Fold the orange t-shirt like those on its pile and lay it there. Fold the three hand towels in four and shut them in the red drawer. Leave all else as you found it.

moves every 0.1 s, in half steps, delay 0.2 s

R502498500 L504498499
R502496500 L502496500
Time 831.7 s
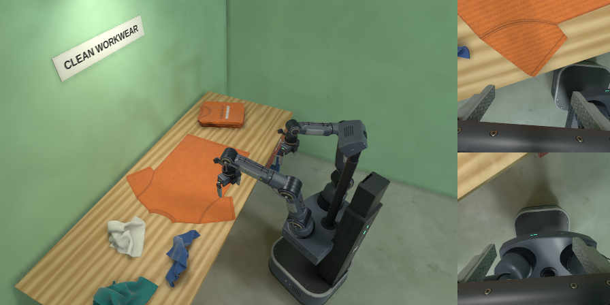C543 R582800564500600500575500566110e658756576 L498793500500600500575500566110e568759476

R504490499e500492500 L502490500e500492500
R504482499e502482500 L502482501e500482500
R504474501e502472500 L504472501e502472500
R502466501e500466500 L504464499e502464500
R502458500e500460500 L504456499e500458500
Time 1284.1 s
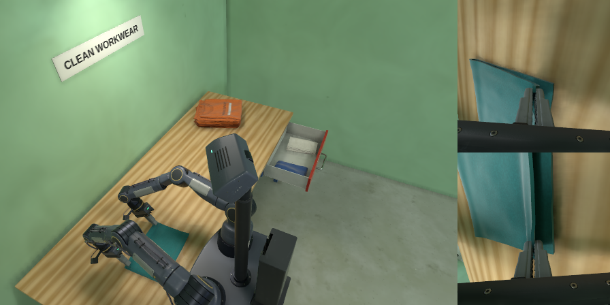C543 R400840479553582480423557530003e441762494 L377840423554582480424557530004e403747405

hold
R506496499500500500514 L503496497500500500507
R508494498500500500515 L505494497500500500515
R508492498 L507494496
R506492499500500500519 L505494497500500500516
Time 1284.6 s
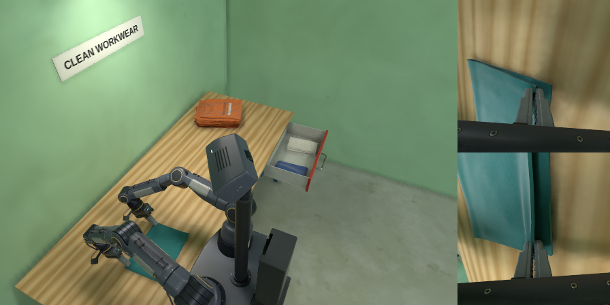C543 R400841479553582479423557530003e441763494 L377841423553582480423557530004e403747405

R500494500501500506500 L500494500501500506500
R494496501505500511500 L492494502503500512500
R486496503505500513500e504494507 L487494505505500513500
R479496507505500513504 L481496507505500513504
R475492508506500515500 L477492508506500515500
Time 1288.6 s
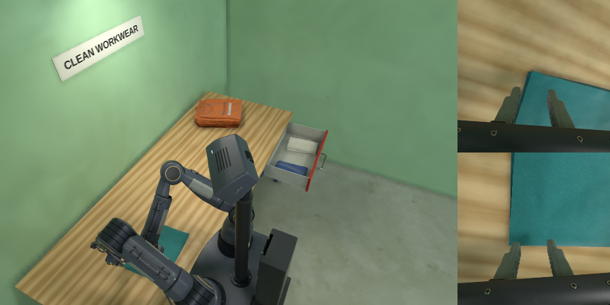C543 R418829412503599511521489597038e442717459 L375829422503599511520489597038e410709382

R495512474502518500500 L506512499504516501500
R498508484502512500504 L504508499502512501500
R500504492500506500497
L502500501
L502498501500500500500
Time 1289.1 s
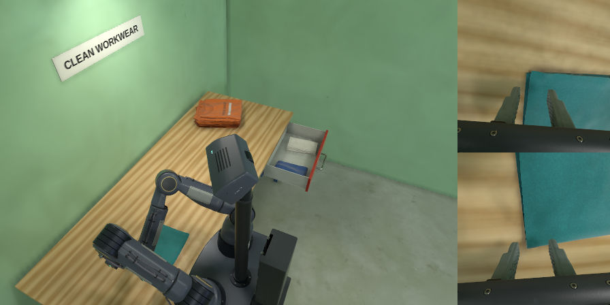C543 R417833405505599514536485592042e438721450 L376833421505599513536486592038e407712379

hold
R502498501
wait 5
R504498501
L504498501
R502498501
hold
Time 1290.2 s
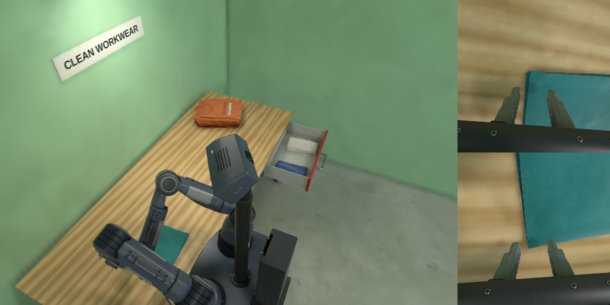C543 R417833405505599513536486592039e438721449 L376833421505599513536486592038e406713379

hold
R502508501 L502506500
R504518501 L502516501
R504530501 L502530501
R504536501 L502538501
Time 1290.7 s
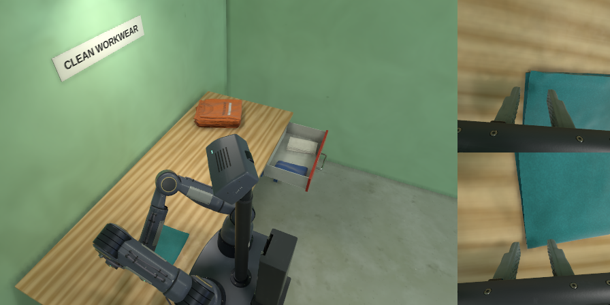C543 R417834406505599513536486592039e438722449 L377834421505599513536486592038e406713379

R505540503 L502540500
R505540503 L504538499
R506532500 L502530501
R504518501 L502518501
R504508501 L502508500
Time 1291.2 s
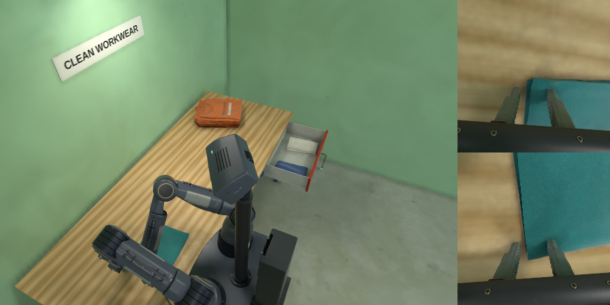C543 R418844406505599513536486592039e436727447 L377843421505599513536486592038e403719382

hold
hold
R503504503502500500495 L505504503502500500496
R503504505504500499491 L505504505504500499491
R506504507 L506504507
R506504509504500499486 L506504509503500497486
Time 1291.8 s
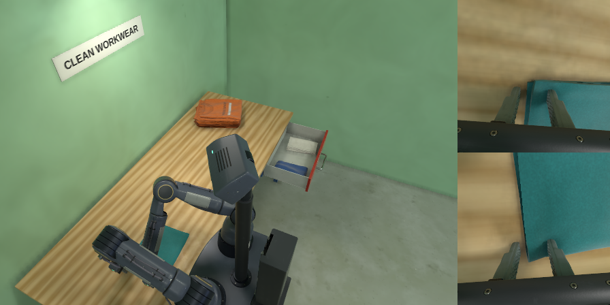C543 R418845406505599513536486592039e435728446 L377845422505599513536486592038e402721382

R507504511506500499500e497508503 L507504511
R506504509504500499494e495510503 L507504511506500499481
R507504511503500497500e496506501 L507504511
R506504507503500497495e497504497 L505504505504500499494
R506504507 L506502507503500497500
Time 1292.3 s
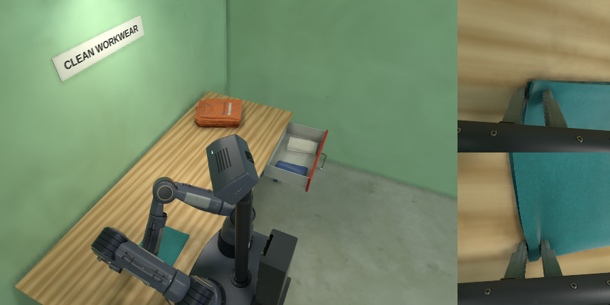C543 R418845407506599516536483592019e435729446 L377845423506599516536483592020e401721381

R506504507502500500495 L505504503503500497495
R506504509504500499500 L505504505
R506504507504500499494 L505504505502500500496
hold
R505504505500500498495 L505504503
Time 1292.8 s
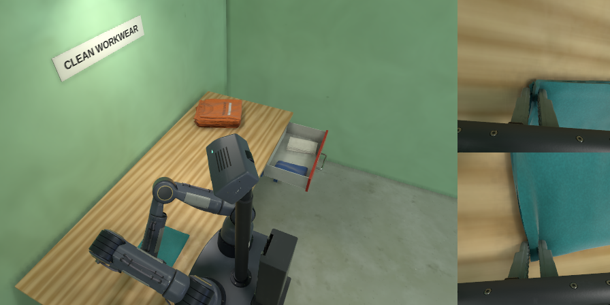C543 R419845408507598519536480591013e435728445 L378845424508598519536480591011e400722379

R505504505500500498495
R505504503500500500495
hold
hold
hold
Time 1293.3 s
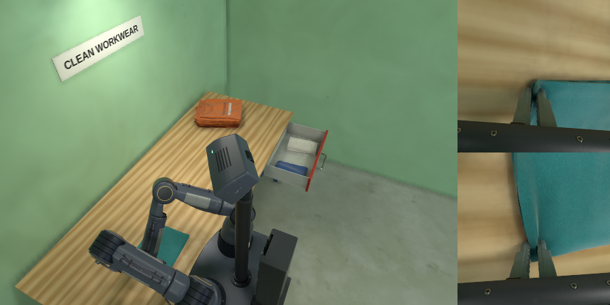C543 R419845409507598520535479591010e435729445 L378844425508598520536479591008e400722379

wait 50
R505492505496502501500 L505492503496500501500
R505478505494502501500 L505478503494500501500
R506462509490500502500 L506462507491500504500
R506452509488500503500 L507452511489500505500
R510448516487500505500 L510446516487500505500
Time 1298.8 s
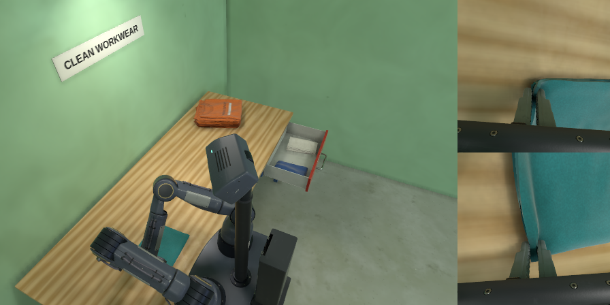C543 R419842409506598517536481591010e436727446 L378842425507598517536482592006e401720380

R512446522485500506500 L510446522485500506500
R513448528485500506500 L512448530485500506500
R515454533485500506500e538466569 L515452535485500506500
R518460539487500505500e541470572 L516456539485500506500
R519464543486500503500e543472570 L517462541485500506500
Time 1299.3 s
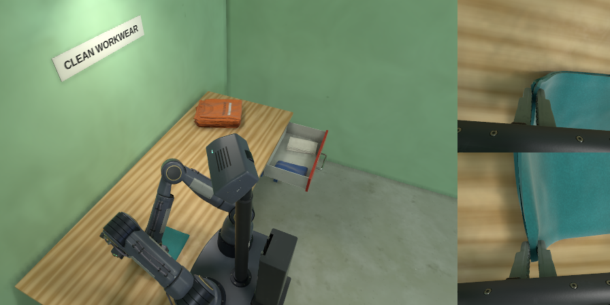C543 R421829415501600505536495593010e443715459 L380829430503600505536494593006e412711388

R518468545486500503500e546474567 L518468545487500505500
R519472549487500505500e550478568 L518472547487500505500
R522478552487500505500 L521476550487500505500
R522482552487500505500 L522482552487500505500
R522488552486500503500 L522490554487500507490
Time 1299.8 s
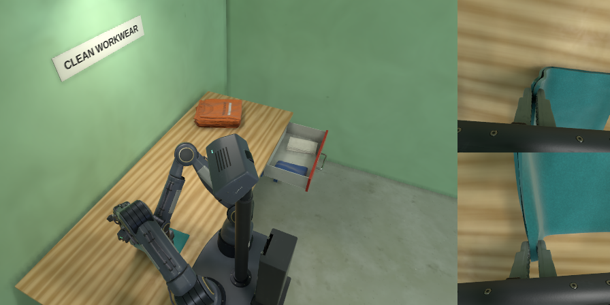C543 R425821426497600493536508593010e455708476 L384820442498600493536507593006e422709399

R522492552486500503500 L520496555485500508500
R522498552487500505500 L520500553485500506500
R522502552487500505500 L522504552487500505500
R522510552485500506500 L523508550487502505500
R523516550485502506500 L523514550487502505500
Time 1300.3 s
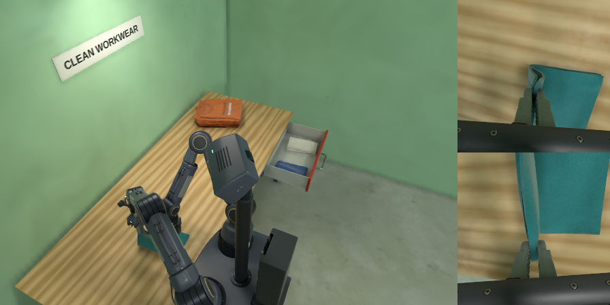C543 R431819440492598481535520591010e469705492 L390819456493598480535521591005e429715412

R521522550485502506500 L521520548485500506500
R520524545487500505500 L518526545485500506500
R517530541487500505500 L515532544485500508500
R516536537485500506500e539554562 L516538539485500508500
R512540532485500506500e534564561 L513542534487500505500
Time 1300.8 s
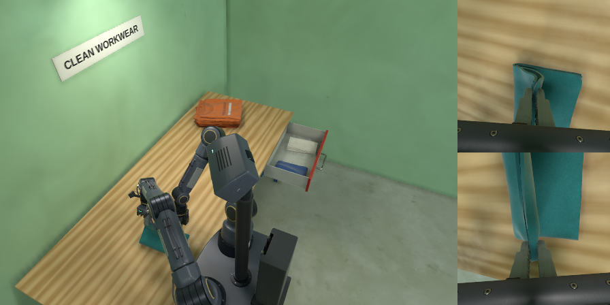C543 R436824453487594469534534588010e481710506 L395823469488594468535534588005e435730425

R511544528489500505500e527562551 L511546526487500505500
R509546518493500504500e511552534 L508546516
R507544511 L506542509
R505532503 L503532503
R502524500 L502524500
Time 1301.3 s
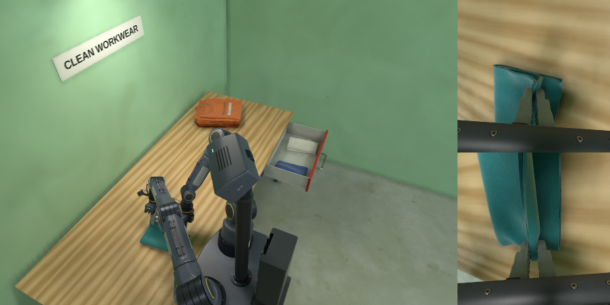C543 R438835461483590459533544584010e489724519 L398835477484590459533544584005e438754433

R502512500 L501512498
hold
hold
hold
hold
hold
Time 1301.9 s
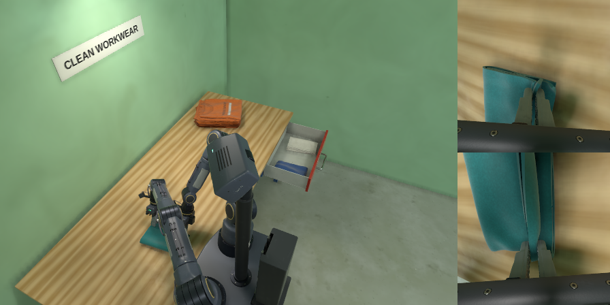C543 R439839461483590459533544584010e486727520 L398839478484590460533543584005e438759434

R501500496 L499498494
R499500494 L498498492
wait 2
R501498498
hold
R501498496500500500515 L500498494500500500514
R500498494500500500505 L498496490500500500512
R500496492500500500514 L497494488500500500521
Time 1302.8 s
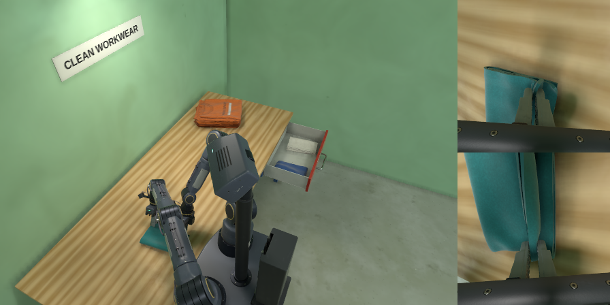C543 R438839461483590459533544584010e486727519 L398839477484590460533543584005e438759434

R498496490 L497494488
R499494494502500500505 L500494492500500500526
R502496501504500499500 L504494501
R507496513505500497500 L507496511504500499500
R511498520507500496500 L511496518508500498500
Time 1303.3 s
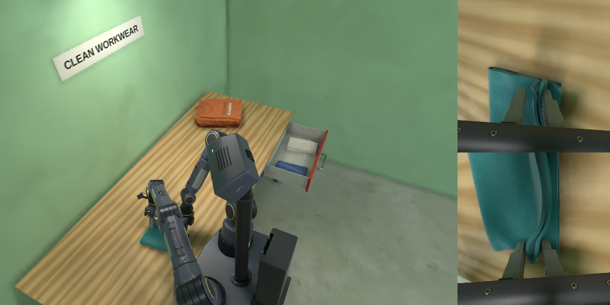C543 R438839460484590460533544584016e484726519 L397838475485590460533543584030e437755433

R510496524510500498500 L510494522510500498500
R510492524512500497500 L512490524511500495500
R510486522513500495509 L511486520513500495509
R508476516515500494500 L508476515515500494500
R505474505513500495503 L506474507513500495512
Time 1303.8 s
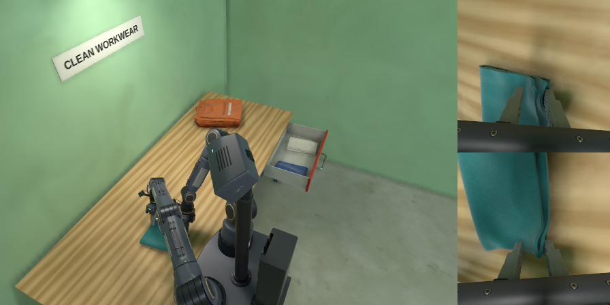C543 R440838465486593466534537587030e485722517 L399837480487593465534537586031e437756433

R500482494509500496500 L501482496510500498500
R497492488505500497503 L499494490508500498504
R497496486504500499500 L499498488506500499500
R497496486504500499503 L497496488506500499503
R496496485506500499500 L497496486
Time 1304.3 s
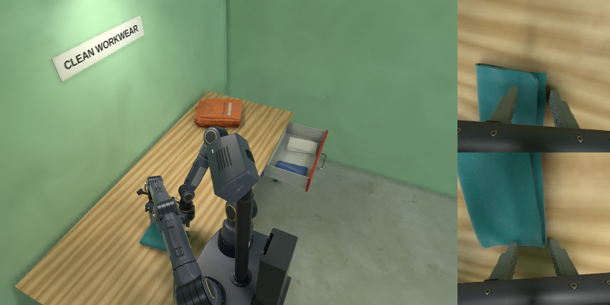C543 R441834466490596475535527589045e483714511 L400833482490596474535528590046e436746431

R495498487e483498492 L497496488504500499500
Re494504500
hold
hold
hold
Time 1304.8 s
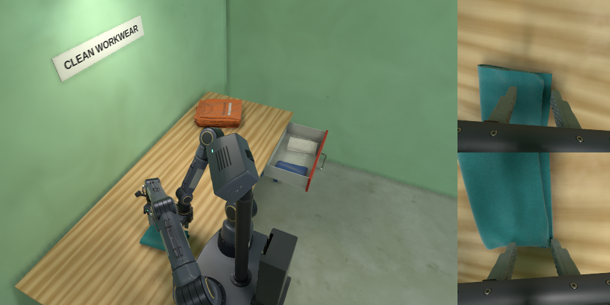C543 R439833464491597478536524590048e480713508 L399833480491597478535524590049e435741430

hold
R502504500502500500505 L500504498500500500504
R500510502502500500504 L500510498502500500500
R499518502502500500500 L500518498
R499524504502500500500 L500524498503500497500
R499526504 L500528498
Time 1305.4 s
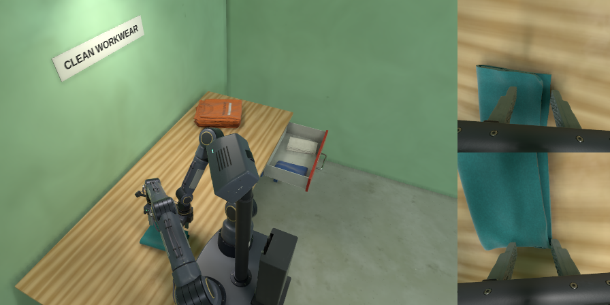C543 R439834464491597478536524590048e479713508 L399834480491597478535524591049e435742430

R500526502502500500500 L501528498
R501526498 L504528499
R503526495 L501526498
R501520498 L500520498
R500514498 L500510498
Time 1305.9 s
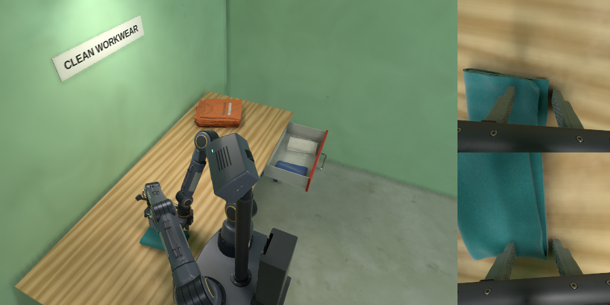C543 R439841465492597479536522591052e473717507 L399841480493597479535522591053e434746430

L501506498
hold
hold
R499504496496500501495 L500504494498500500495
R499504494495500503490 L500504492495500503489
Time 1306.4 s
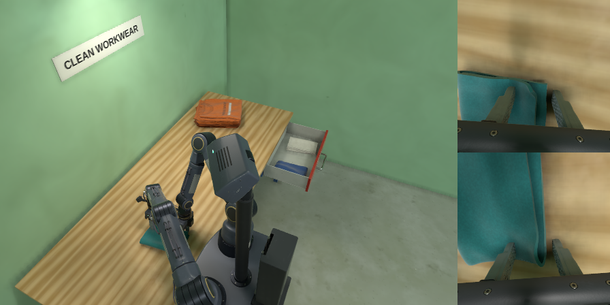C543 R439844465492598480536522591052e470719506 L399844480492598479535522591053e434749431

R498504492493500504500 L499504490493500504500
R498504490493500504484 L498504490492500502486
R497506488492500502500 L498504490492500502500
R496504485491500504490 L498504490494500501494
R497504488493500504500 L497504488495500503500
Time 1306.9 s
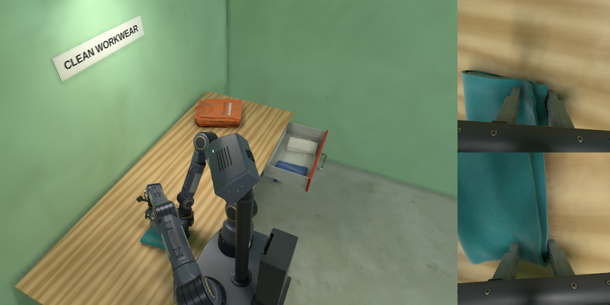C543 R439844465490596476535526590037e472720509 L398844480491596475535527590037e434751431

R498504492493500504496 L498504490495500503494
R498504490492500502500 L498504490493500504500
R499504490492500502494 L498504492492500502495
R499506488492500502500 L498506490492500502500
R500504492494500501495 L498506490494500501493
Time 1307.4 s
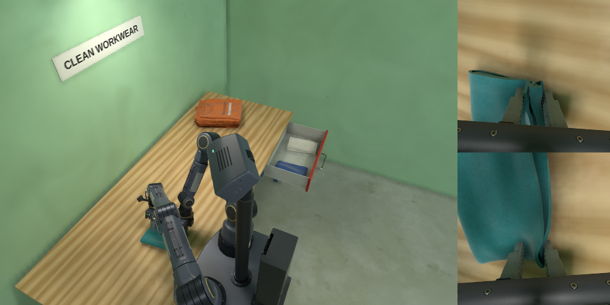C543 R438844463488595470535533588021e475723513 L398844478488594469534533588022e435754432

R500506492494500501500 L497506488495500503500
R500506492494500501493 L498508490495502503492
R499508490494500501500 L498510490494502501500
R500508492494500501495 L499512490494500501493
hold
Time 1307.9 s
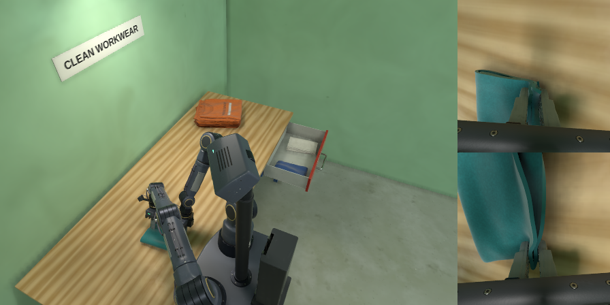C543 R437844462485592465534538586012e478727516 L397844477486592464534538586014e436757433

R502510493498500500495 L500512492498500500494
R502510493500500498495 L498512492500500500494
L498512492500500498494
hold
L500512492
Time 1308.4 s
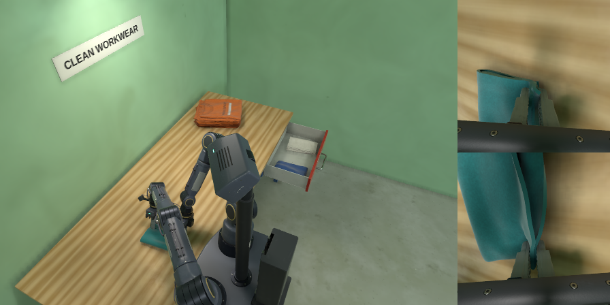C543 R437844461484591462533541585008e480729518 L397844477485591462533541585013e437760433

hold
hold
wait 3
R502496491503498497500 L497500488504500499500
R499484490507498496500 L497486486506498499500
R498468484509496496500 L496468483509498496500
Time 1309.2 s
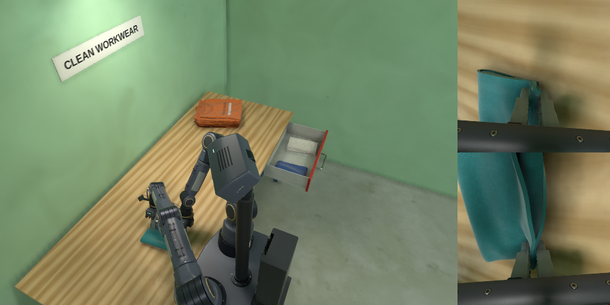C543 R437844461484591462533541585008e480729518 L397844477485591462533541585013e437760433

R497454482511496495500e495458474 L496456483511498495500
R497442480513498495500e497450466 L495442481515498494500
R492438477517498494500 L494436477517498496500
R493440473519498493500 L491438473519498493500
R491440471519498493500 L491438471519498493500
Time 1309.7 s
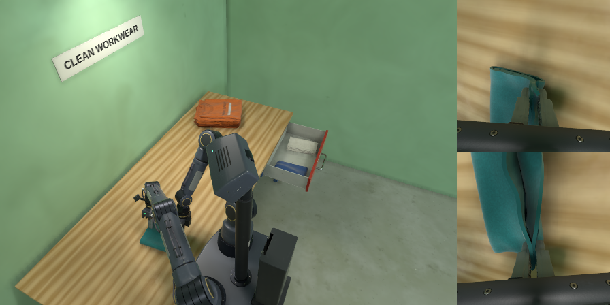C543 R436835458488595470533532589007e478719511 L396835473489595470533532589011e435743430

R493444473517496494500 L490446468517496494500
R492448475517494494500 L489448466517494496500
R492454475513486495500 L488454460515486496500
R491458473512480497500 L486456452512480497500
R492460475510478498500 L484460446510478498500
